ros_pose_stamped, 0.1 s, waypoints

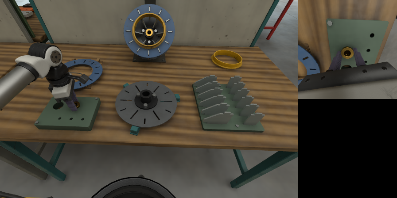R 706 173 44, 0 0 -100, -100 4 0, 36. Base. Camera 247 -21 501, 66 -18 -73, -26 -97 0
pose: {position: {x: 0.7056, y: 0.1728, z: 0.0445}, orientation: {x: 0.694, y: -0.720, z: 0.000, w: 0.002}}
gripper: {position: 0.0363}
base: {forward: 0.0000, left: 0.0000, turn_left: 0.000}

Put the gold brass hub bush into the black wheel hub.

pose: {position: {x: 0.7056, y: 0.1728, z: 0.0465}, orientation: {x: 0.694, y: -0.720, z: 0.003, w: 0.000}}
gripper: {position: 0.0263}
